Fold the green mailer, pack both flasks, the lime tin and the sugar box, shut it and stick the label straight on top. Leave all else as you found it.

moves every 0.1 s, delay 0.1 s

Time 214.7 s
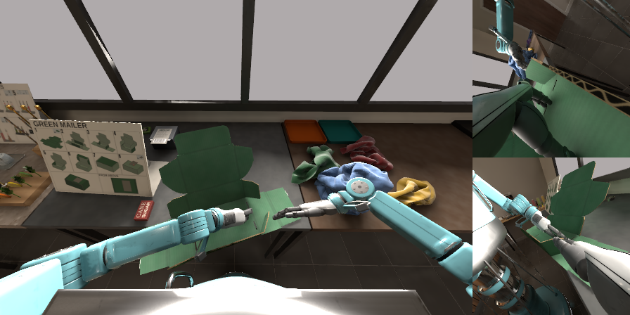C548 R549636283462553424418519554024t552603578i528639600m504646611e614588245 L494649303494590544402503481096t516510622i521400626m504394625e405604255 E500549

R502502496502501500500 L496508500497500503500i505510502
R506506488507504500500e514488481 L496500500494500502500
R509508480512506500500 L494495500492500502500i504511502
R511507477513506500500 L489495500493499501500t499501501i502511502
R511507477513506500500 L485497502494499500500t497503501i501508502
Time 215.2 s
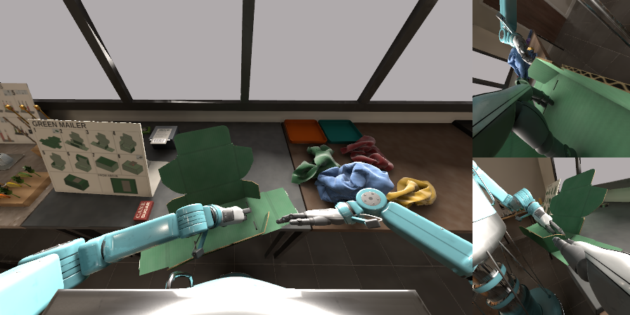C548 R552639276457563435422511562024t552603578i528639600m504646610e621581234 L491647302493593536402501480092t518508623i525409627m504394625e403601258 E500549

R510508477513506501500 L483498502494499499500t497504500i498492499
R510509477513506501500 L482498502494499499500i497485497
R510510476513506500500 L481499502494499499500i496485496
R507511477513506499500 L481500503494499499500
R502514482514505498500 L481500503494498499500
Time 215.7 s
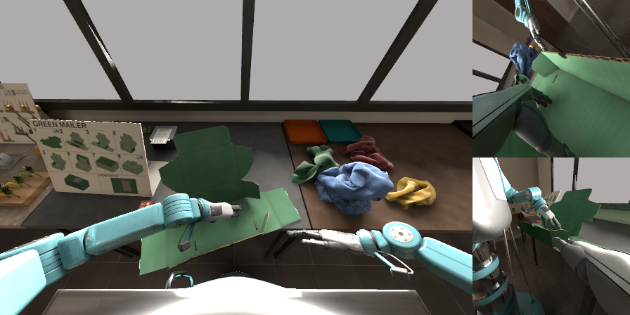C548 R557644265451576458430494571024t552603578i528639600m504646610e627569220 L482647303495597525402501478096t516512623i521396625m504394625e395596258 E500549

R498517486514504497500 L482501504495499499500
R496518487515503497500 L483502507496500499500i500499500
R496518488515503496500 L484503509496500500500
R496518489515504496500 L485503511497500500500
R496515491512503497500e485510474 L488504510498500500500
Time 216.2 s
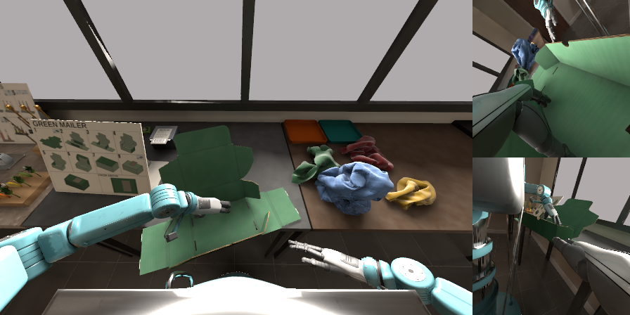C548 R556653260453586481433480572024t552603578i528639600m504646610e623572208 L474648306496598518403500478096t516512623i521394624m504394625e390591259 E500549

R497508495506501498500
R499502499502500499500 L498501502
R500500500
hold
hold
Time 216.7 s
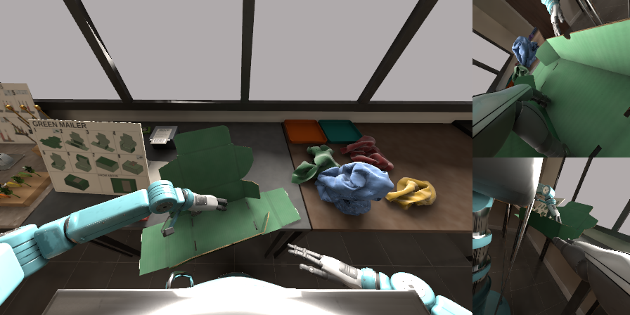C548 R555656258455589489434475571024t552603578i528639600m504646610e619574201 L471648308496598517403500477096t515512623i521394624m504394625e389589260 E500549

hold
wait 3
L499500505
L498500510
L501500512500503500500
L505500511500507500500
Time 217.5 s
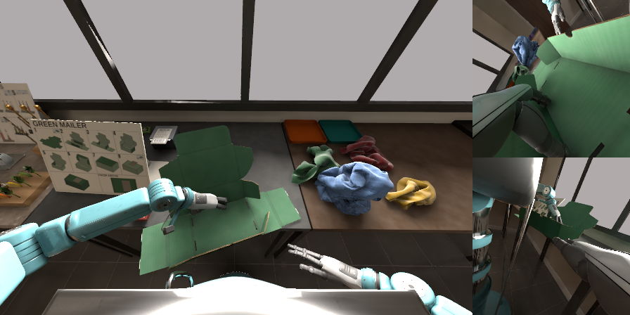C548 R555656258455588489434475571024t552603578i528639600m504646610e619574201 L471648310496598517403500477096t515512623i521394624m504394625e389589261 E500549

L507500511500508500500
L507499511500508500500
R500500499 L507499511500508500500
L507500511500508500500
R500500500 L506500511500507500500
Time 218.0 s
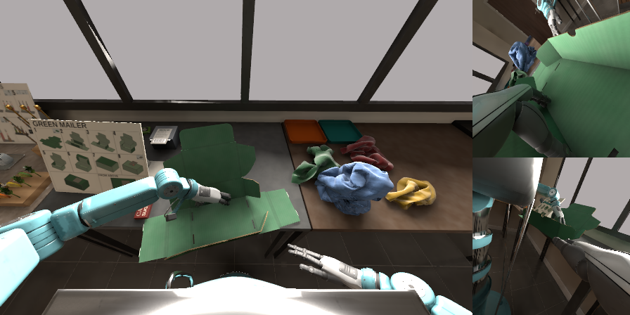C548 R555656258455589489434475571024t552603578i528639600m504646610e619574201 L474648316498598518400500492096t516513623i521394624m504394625e394588269 E500549

L506499511500507500500t499499500
L506500511500507500500
L507501511500506499500
L507501511500506500500
L507500511500506500500t499499500
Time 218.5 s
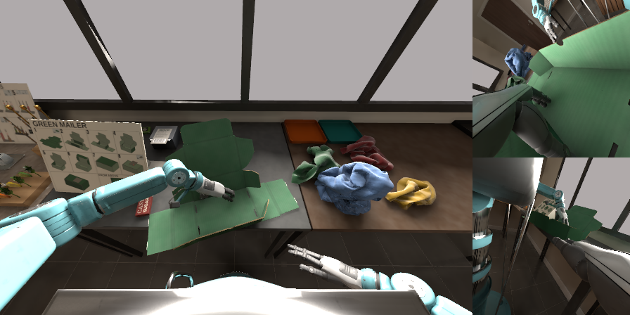C548 R555656258455588489434475571024t552603578i528639600m504646610e619574201 L478648322501598517400500504096t515512623i521394624m504394625e399587275 E500549

L504500507t499500500
hold
L500500501500500500500t500501500
hold
hold
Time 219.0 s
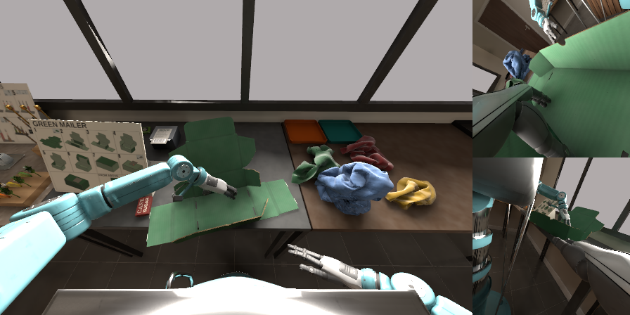C548 R555656258455589489434475571024t552603578i528639600m504646610e619574201 L479648325502598517400500509096t515512623i521394624m504394625e402587277 E500549

hold
hold
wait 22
R496490508500495497500 L492494495498496500500
R491481517501490495500 L485488491497492500500
R489478521501488494500 L485482491496490500500
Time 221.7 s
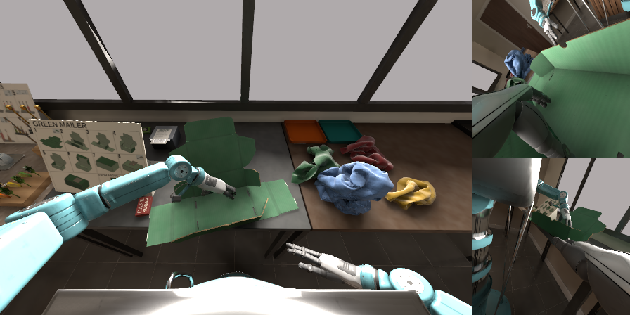C548 R553652261459590487429477566024t552603578i528639600m504646610e624571209 L476646323500599515400500503096t515513623i521394624m504394625e398586275 E500549

R490479520501488494500 L489479492497491500500e482488496
R491478520501488494500 L490476493497492500500
R492478521501488494500 L489476493497492500500
R491478520501489494500 L489475493497492500500
R490479519501489494500 L490474492497493500500
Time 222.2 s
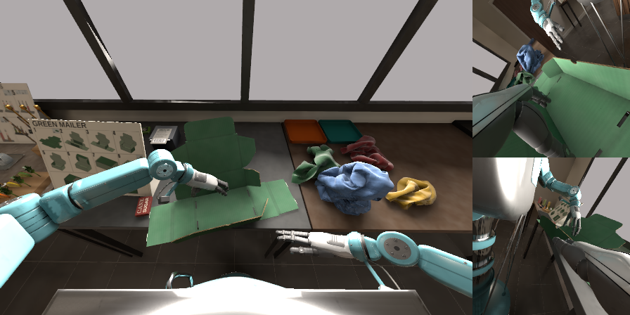C548 R549642271472594481415484550024t552603578i528639600m504646610e628567224 L471635319499599511401500489096t515513623i521394624m504394625e391581272 E500549

R490479520501488494500 L490474492498493499500
R491480519501489495500 L491477492498493499500
R494487512501493497500 L494486494498495500500
R498495504
hold
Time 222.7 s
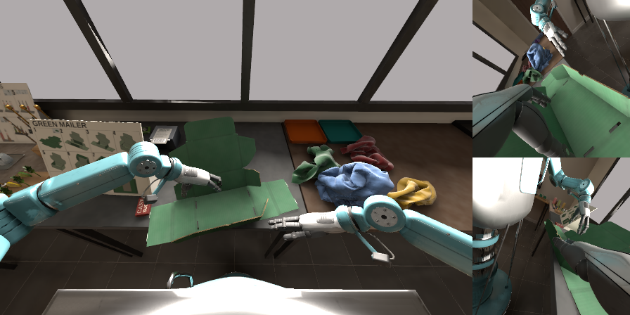C548 R546633279484596479407492535024t552603578i528639600m504646610e625574232 L467624315498600507402500478096t515513623i521394624m504394625e384576269 E500549

hold
hold
Lt510497501i501495498m500498500
L500500500t542468500i502488495m500490498
Lt559436485i504473484m500476494
Lt547412464i505466474m500461482
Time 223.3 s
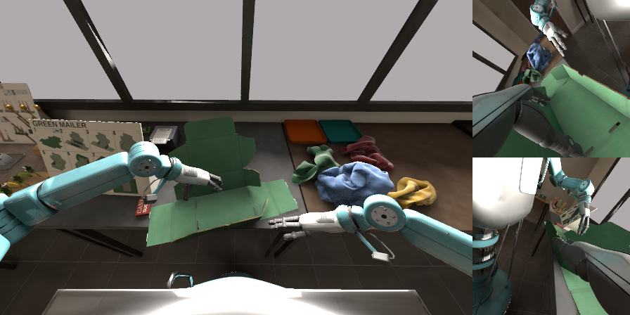C548 R546633279483596479407491535024t552603578i528639600m504646610e625574233 L467624315498600507402500478090t554488623i523383619m504383624e384576269 E500549

Lt504410452i504476481m500465480
Lt482438463i502488488m500482488
Lt484470480m500492492
Lt491489491i500497496m500496496
Lt494496498m500496496
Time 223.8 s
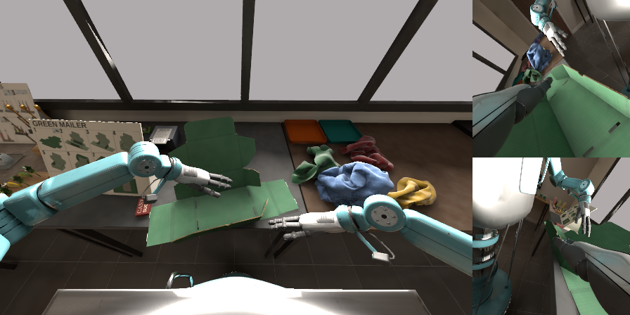C548 R546633279483596479407491535024t552603578i528639600m504646610e625574233 L467624315498600507402500478029t561398575i526360602m504349604e384576269 E500549

Rt507495503i499497504m501500500 Lt495498500
Rt521474517i497490511m500492507
Rt517443534i495477519m500478513
Rt488415544i495470520m499470513
Rt450409532i496480513m500472508
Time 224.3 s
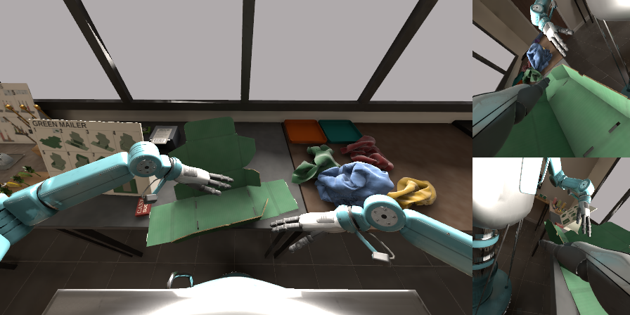C548 R546633279483596479407491535044t572569601i524625614m504632621e625574233 L467624315498600507402500478028t556396574i526360601m504347602e384576269 E500549

Rt447435515i498487507m500485502
Rt467464500m500490500
Rt489485497
Rt493494498
R494497503501497499500 L495499497496497498500
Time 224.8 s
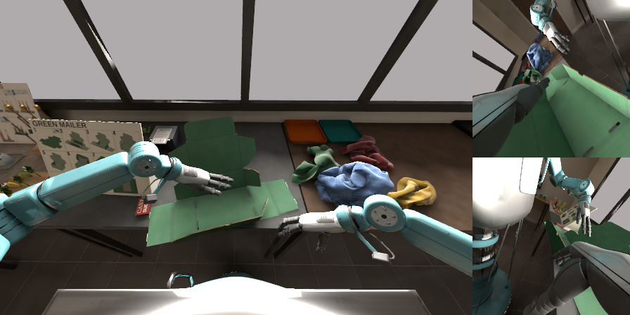C548 R546633279483596479407491535096t521489624i521607624m504607625e625574233 L467624315498600507402500478028t556396574i526360601m504347602e384576269 E500549

R486492506503494498500 L488498493491492496500
R482490509505492498500 L483499491488489495500
R482490509505492498500 L483499491487489495500
R483490509505492497500 L484498492487489495500
R483491508505492497500 L484497492487489495500
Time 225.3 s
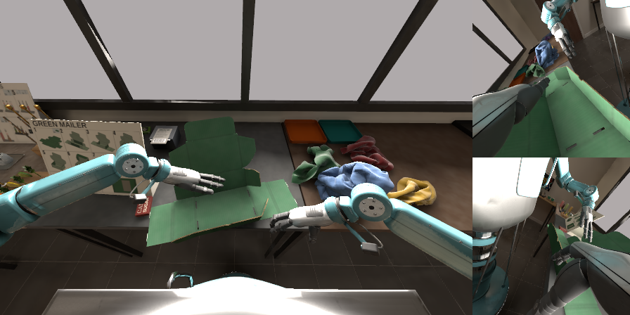C548 R538628283489598485403493522096t515488623i521606624m504606625e619583240 L460623310507599487408502461028t556396574i526360601m504347602e378573263 E500549

R482491508504492498500 L483498491487489495500
R481490508504492498500 L483499491487490495500
R481491508505492498500 L483498491487490495500
R481492508505492498500 L484498491487489495500
R482491508505492497500 L483498491488489495500
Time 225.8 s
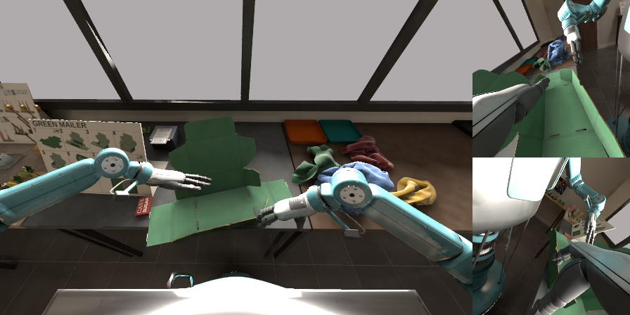C548 R528624288495600492400496506096t515488623i521606624m504606625e611590251 L451622304521592467417499444028t556396574i526360601m504347602e372569256 E500549

R481491509505492497500 L483500491488489496500
R481491509505492498500 L483500491487489496500
R482491508504492498500 L484500492487489495500
R483494510504493499500 L484500492487489495500
R483499512503495500500 L485499492487490495500
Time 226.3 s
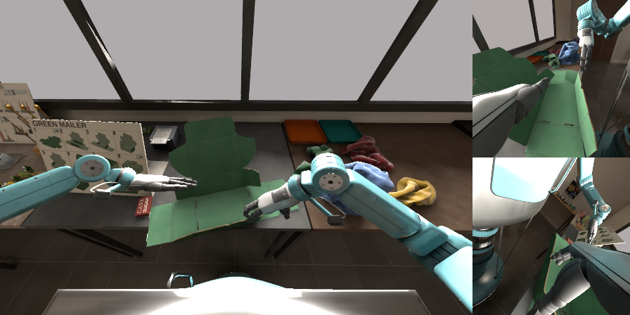C548 R519619293500600500400500492096t515488623i521606624m504606625e601593263 L443621299537580453430491429028t556396574i526360601m504347602e368564248 E500549

R483502514502496500500 L487498495487490494500
R484504516501497500500 L489497499488489494500
R484504516501497500500 L490497501488489494500
R484503516502496500500 L491497501488489495500
R484503515502496501500 L491497501488489495500
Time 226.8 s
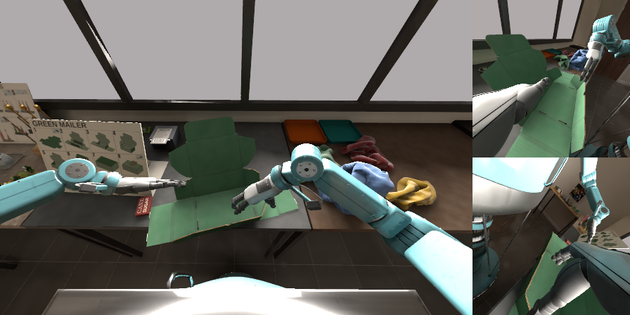C548 R511621300500600502401500486096t515488623i521606624m504606625e593594269 L438619298553565446442482421028t556396574i526360601m504347602e367562245 E500549

R484503515502497501500 L491497502488489494500
R484503515502497500500 L491497502488489494500
R484504515502496500500 L490496502487489494500
R483505515501496500500 L490497501487489494500
R482504514501497501500 L491497500488490494500
